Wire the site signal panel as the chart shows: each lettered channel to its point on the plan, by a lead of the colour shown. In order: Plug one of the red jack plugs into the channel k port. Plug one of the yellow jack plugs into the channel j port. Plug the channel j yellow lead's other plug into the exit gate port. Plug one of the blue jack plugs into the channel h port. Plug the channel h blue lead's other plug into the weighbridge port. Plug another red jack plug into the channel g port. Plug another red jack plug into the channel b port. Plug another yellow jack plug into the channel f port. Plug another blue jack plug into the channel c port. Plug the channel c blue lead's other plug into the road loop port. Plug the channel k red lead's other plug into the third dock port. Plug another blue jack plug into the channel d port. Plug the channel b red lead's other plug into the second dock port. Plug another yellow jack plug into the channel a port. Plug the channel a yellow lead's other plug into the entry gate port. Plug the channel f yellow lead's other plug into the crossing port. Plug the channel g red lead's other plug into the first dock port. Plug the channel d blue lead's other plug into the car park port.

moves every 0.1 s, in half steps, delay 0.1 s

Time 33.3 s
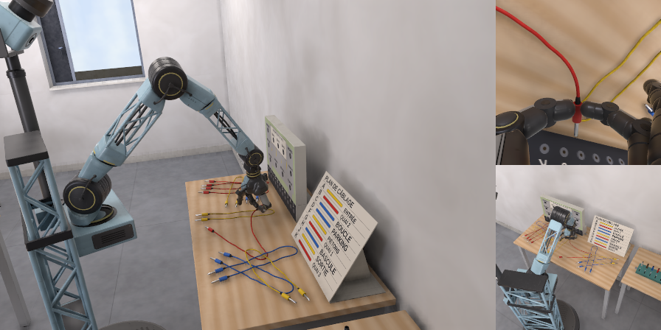C522 R500707638508598520444488582006t500484658i530597675m500513660r470604673e431552581

R562534520501564489500
R552528518501546492500i500499501r500499500
R545520513499528493500
R535510506499512496500i500499500r500497501
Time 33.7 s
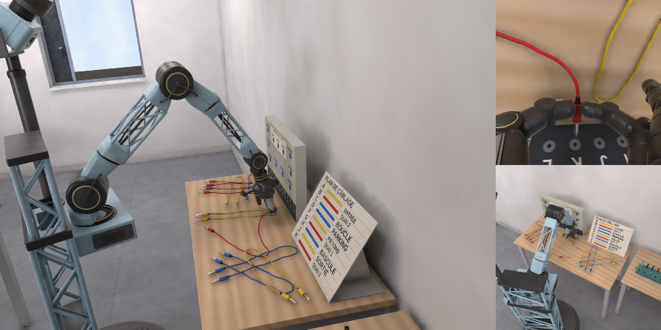C522 R513713642520597516480489597005t500484658i530596676m500513661r470601674e433556597

R521506507r500496502
R511502504499500498500e500506516
Rr500496502
hold
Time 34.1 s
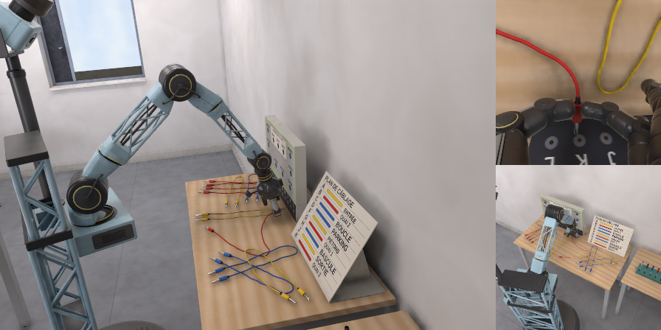C522 R517714643522597514483489598005t500484658i530595676m500513661r470597675e434559601

R500500497
hold
hold
hold
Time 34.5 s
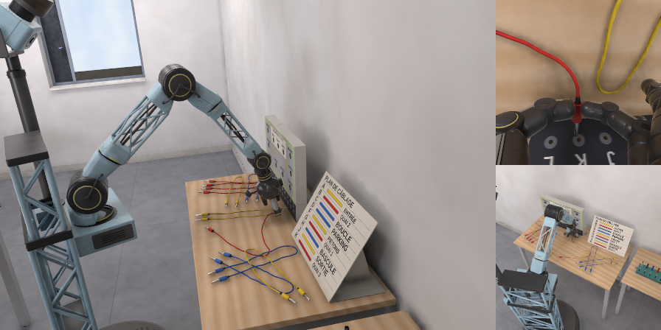C522 R517714643522597514483490598005t500484658i530595676m500513661r470596676e434559602

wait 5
R504500502
R508500504
R509502505
R509502505
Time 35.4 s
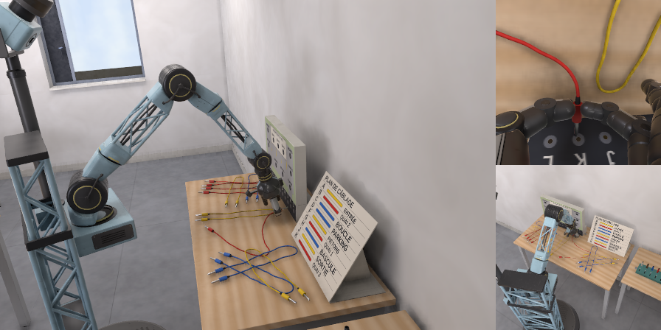C522 R518714643522597514483490598005t500484658i530595676m500513661r470596676e434559602

R511502507500498500500
R511502507
R511500504
R510498503
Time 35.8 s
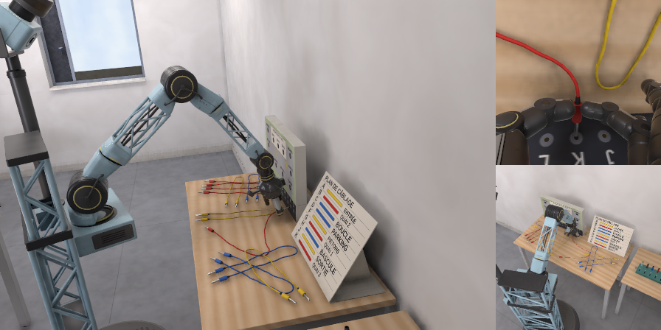C522 R520715644522597514482490598005t500484658i530595676m500513661r470596676e436561603

R510498503
R508498501502500499500
R506494501500500497500
R503490498500498497500
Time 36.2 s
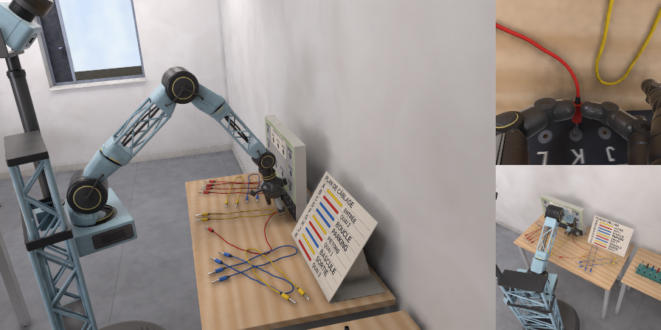C522 R522715645522596514482490598005t500484658i530595676m500513661r470596676e436562602

R503488500500498497500
R504488499500498497500
R503486500502498496500
R506488501501496494500
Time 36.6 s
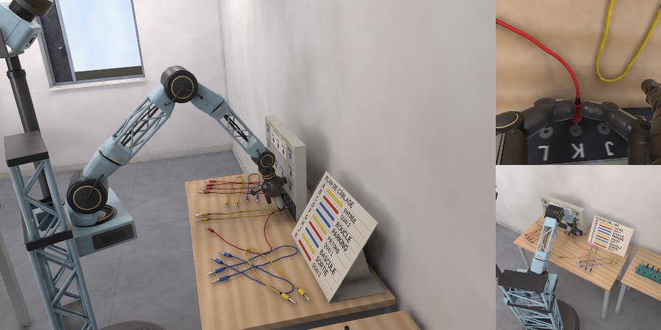C522 R522713644523596515480490598005t500484658i530595676m500513661r470596676e435560602

R508492501501494494500
R510498503502492493500
R510500503502492493500
R508500501501494494500
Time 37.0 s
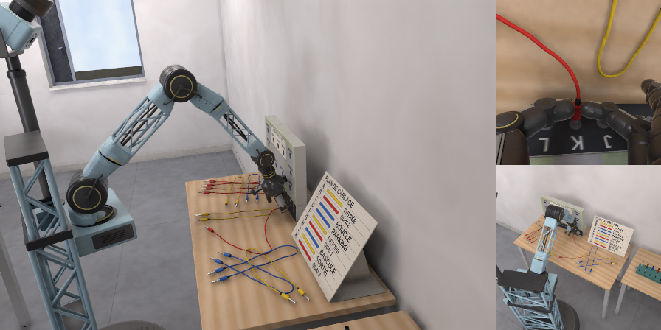C522 R523712644526595516477490597006t500484659i530595676m500512661r470596676e435560600

hold
hold
hold
R501502502m500482489r500499500
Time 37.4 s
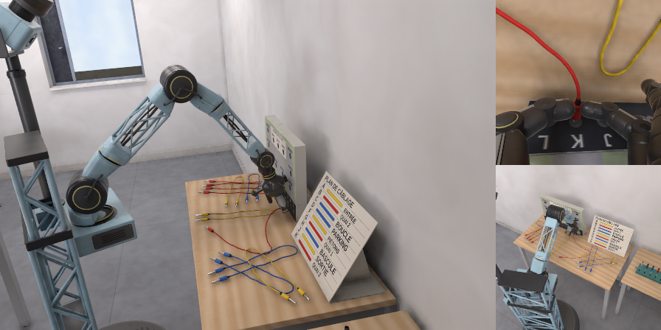C522 R524712644528594517474490596006t500484659i530595676m500513661r470596676e436560599

R500504500500500500500t500506496m500491495
Rt500499500m500499500r500501500
Rm500501500r500501500
R497502500t500499500
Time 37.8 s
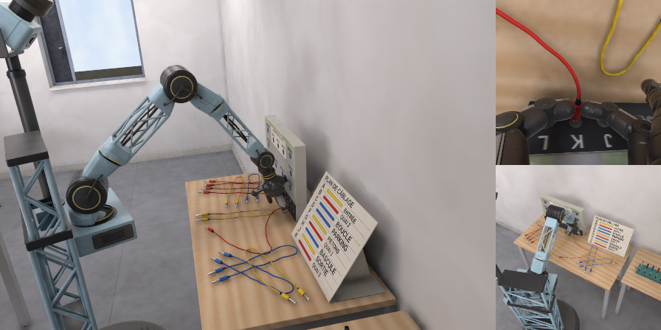C522 R524712645528594517474490596006t500483659i530595676m500513661r470595676e436560600

R494502499500498497500t500498500m500502500
R489502499502496496500t500497500m500502500
R483500498502494493500t500503499i500530481m500496498r500528481
R482502496502492493500t500505498i500526484m500493497r500525484
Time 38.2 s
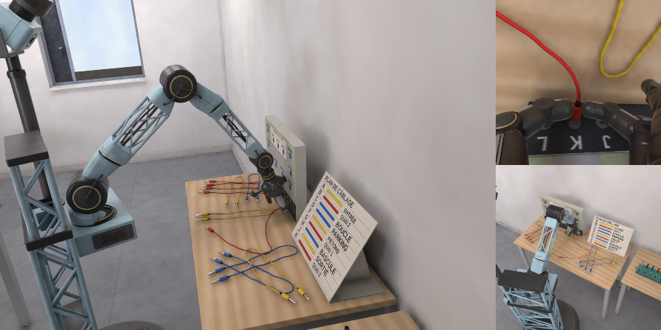C522 R523712645529594518473490596010t500481658i530595676m500515661r470596676e435559599

R487506500502492493500t500506498i500517489m500493497r500517489
R494508499503492495500t500505498i500500499m500495498r500501499
R500506500503494495500i500496503m500496498r500496503
R503504498502496496500t500504498i500495504m500496498r500495504
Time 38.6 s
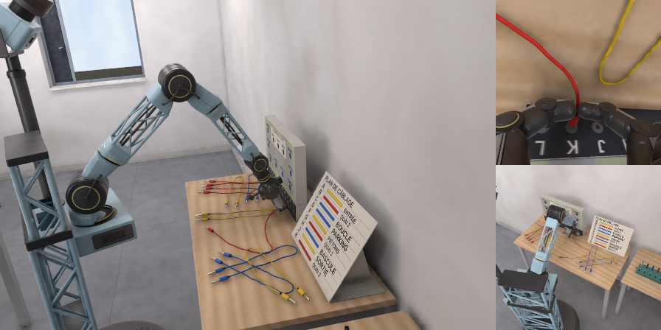C522 R521713644532592521467490594001t500485657i530618662m500509658r470618662e435558596

R506504501t500504498i500495504m500495498r500494504
R512502503t500505498i500495504m500494498
R521500504i500496503m500493498r500496502
R529500505t500505497i500497502m500493497r500498501
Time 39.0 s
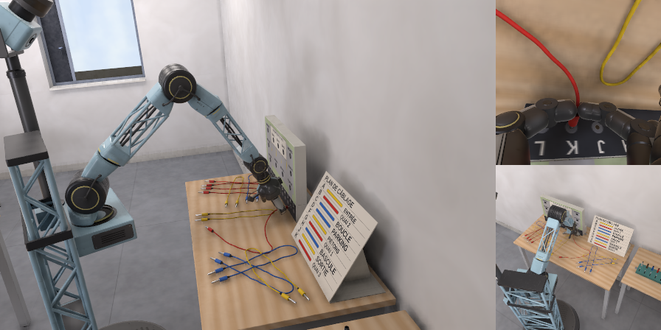C522 R521713644534592522465490593000t500486657i530612667m500509658r470611667e436559595

R539500508t500503499m500496499
R545500508t500502499i500502499m500497500r500502499
R538500506i500503498r500503498
R527498505t500501500i500505496m500498501r500506497
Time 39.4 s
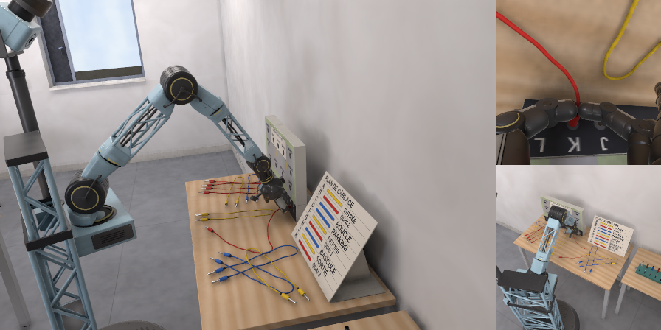C522 R524713645533592522466490593000t500486656i530610668m500510657r470610668e437560595

Rt500498501i500509493m500502502r500510493
R515498503t500496502i500512490m500505503r500511491
R506498501t500495502i500510492m500506503r500506495
Rm500505503r500505496
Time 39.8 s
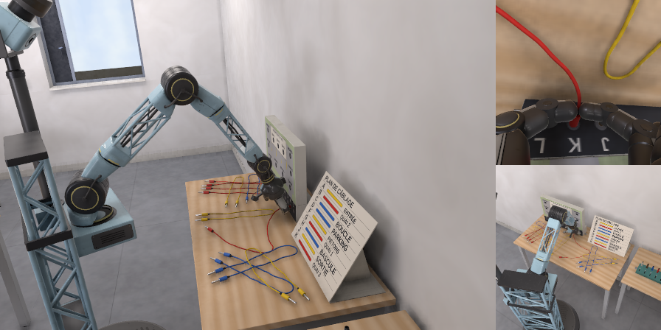C522 R525713645533592522466490593002t500487656i530619662m500512658r470619662e438561595

R504500499t500494503r500505496
Rt500494504m500500501
hold
R503500500t500498501
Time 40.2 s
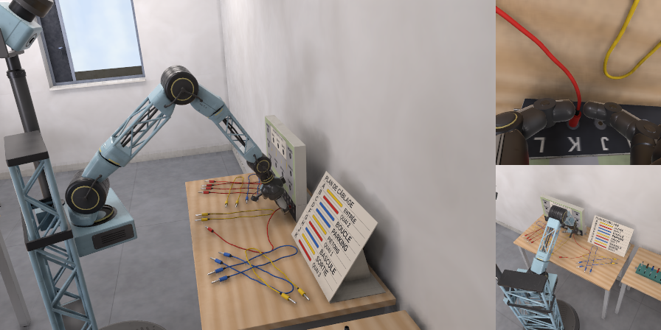C522 R525713645534591523466490593010t500482657i530625657m500516660r470624658e437560595

Rt500501499
Rt500502499
R500498500
hold
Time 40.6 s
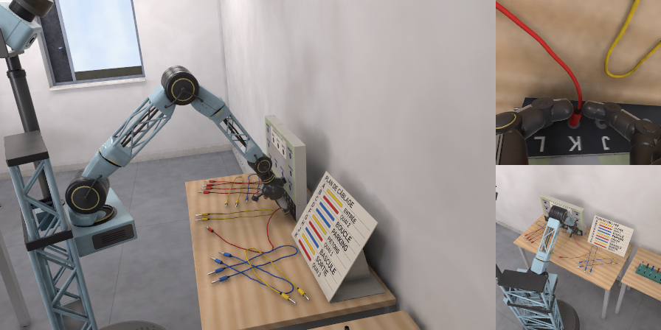C522 R525713645534591523465490593011t500481658i530625657m500515661r470625657e438560595

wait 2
R500498500t500499500m500502500
R496494498t500497500m500503500
R488484497
R478476497500504503500t500499500m500501500
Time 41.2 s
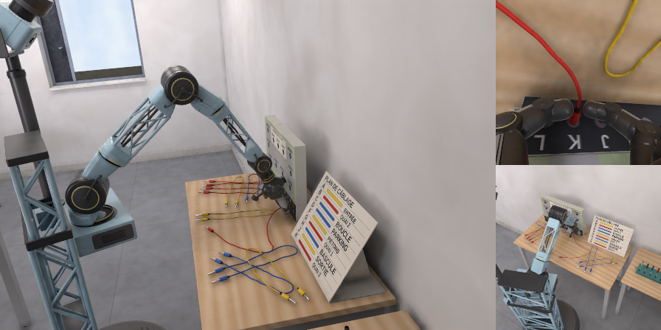C522 R525713645534591523465490593012t500481658i530625657m500517661r470625657e437560594

R461468505499514506500t500498500m500502500
R448466518499526508500
R439474533499536511500
R438484538498542514500e438478587
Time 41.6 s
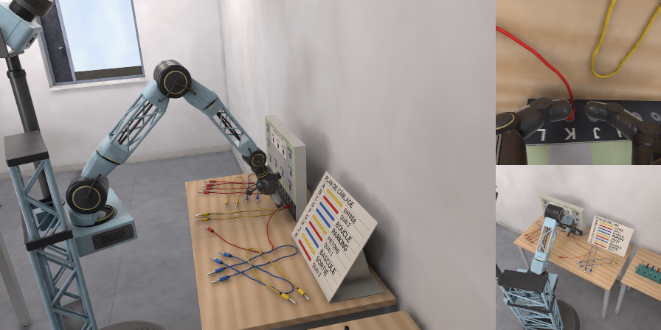C522 R518707646533592520475489596017t500479658i530625657m500519661r470625657e430554599

R434490542498546517500t500499500e445484576
R426488545499552518500e447486565
R421484549501556517500e444486562
R419484556505562519500
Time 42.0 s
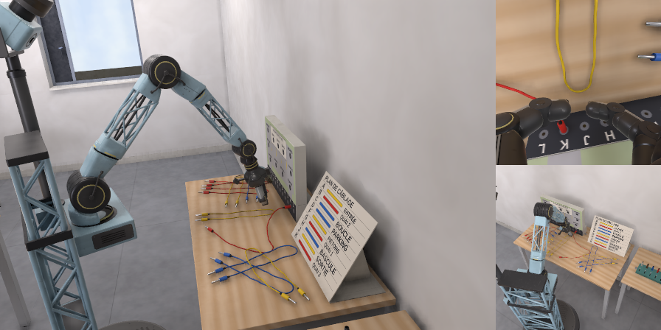C522 R504704654527596510508487599018t500478658i530625657m500520661r470625657e418550614

R420486560506566521500
R417490563510568520500
R411492565512568519500
R408490564516568518500m500500499
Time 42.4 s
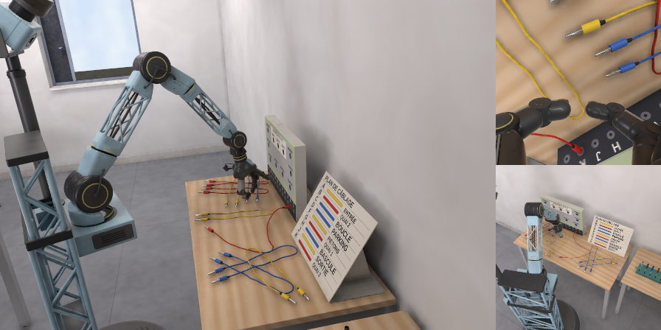C522 R488701666518598505553486584018t500478658i530625657m500520661r470625657e407547625

R410490563517568515500
R414496555519562511500
R419506549517556509500
R440520534515542506500
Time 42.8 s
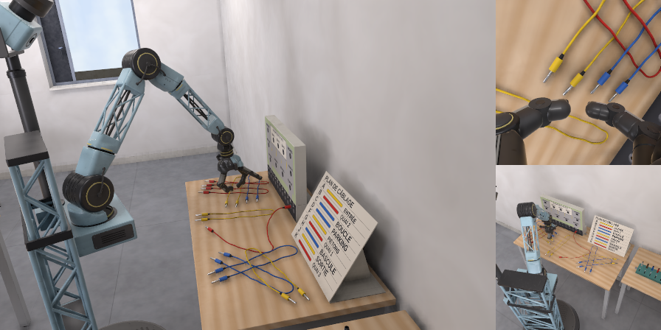C522 R469700679512599510586485548018t500478658i530625657m500520660r470625657e396545631

R460534521508528504500
R480536510504514502500
R491530505
R500518500
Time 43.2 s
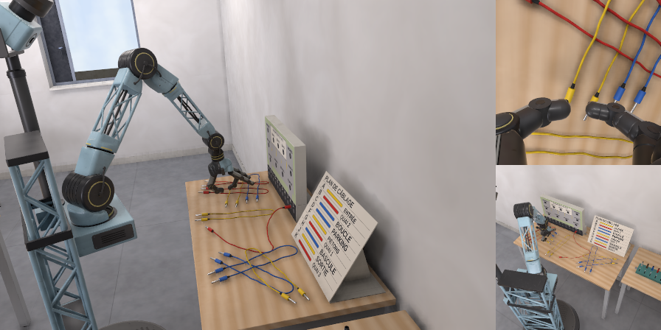C522 R460705685512598514595485526018t500478658i530625657m500520660r470625657e394546635

hold
hold
hold
R502516499500504500500
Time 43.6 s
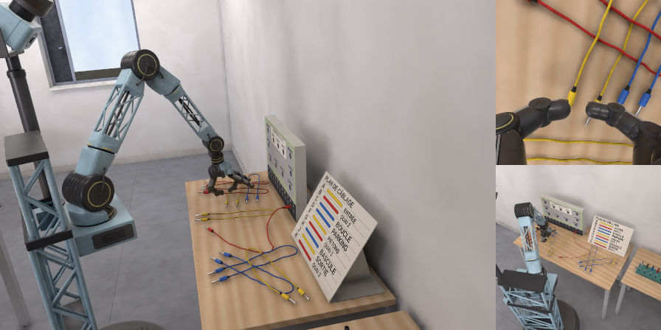C522 R460708685512598515595485525018t500478658i530625657m500520660r470625657e395547635

R502536499500508500500
R502552499500510500500
R502552499502512499500
R500542497
